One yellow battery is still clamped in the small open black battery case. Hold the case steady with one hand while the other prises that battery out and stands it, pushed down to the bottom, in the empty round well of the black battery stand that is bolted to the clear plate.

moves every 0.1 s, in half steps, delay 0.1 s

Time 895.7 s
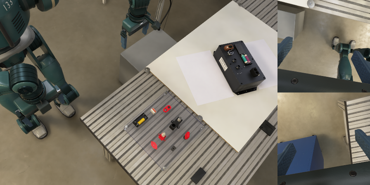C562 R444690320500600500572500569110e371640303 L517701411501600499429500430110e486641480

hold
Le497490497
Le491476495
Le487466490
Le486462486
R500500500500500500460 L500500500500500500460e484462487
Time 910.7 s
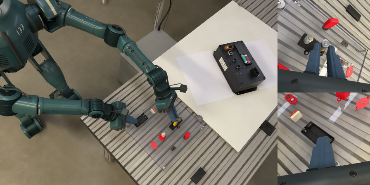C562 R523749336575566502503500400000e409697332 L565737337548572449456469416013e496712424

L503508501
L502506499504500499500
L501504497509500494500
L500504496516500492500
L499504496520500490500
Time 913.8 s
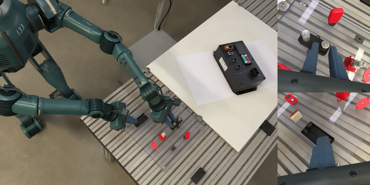C562 R523749336575566502503500400000e409697332 L564744334558576470454500411024e492710413

R497462499 L495488504
R485458495 L490478506
R468456491500500500530 L483466507
R443454482 L478444511
R421454475 L477426511
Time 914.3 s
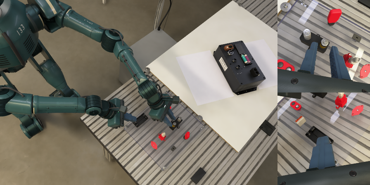C562 R520740335575566502502500400000e406688328 L562740335558576470454500411024e493709416

R407456472 L475416514
R405456473 L477418511
R411460475 L484438508
R415462476 L489460504
R434472481 L494484502
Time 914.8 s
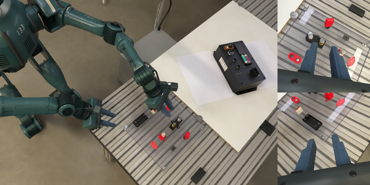C562 R498728328576566502502500400030e386668315 L556720338558575470454500411024e495702420

R458480486
R480492493e481488495
hold
hold
hold
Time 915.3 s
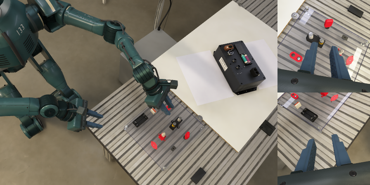C562 R487723325575566502502500400030e376662311 L555718339558576470454500411024e495701420

R500500500
hold
L500498500
L498496501
hold
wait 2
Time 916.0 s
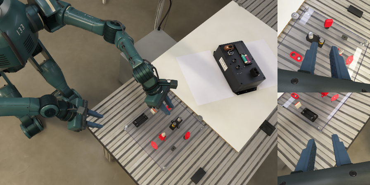C562 R487723325575566502502500400030e376662311 L555717339558576470454500411024e495701420

hold
hold
hold
hold
hold
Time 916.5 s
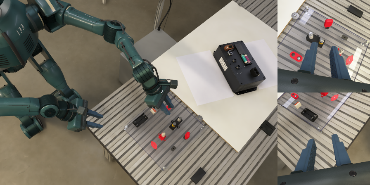C562 R487723325575566502502500400030e376662311 L555717339558576470454500411024e495701420

hold
hold
hold
hold
hold
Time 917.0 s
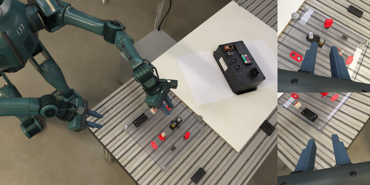C562 R487723325575566502502500400030e376662311 L555717339558576470454500411024e495701420

done
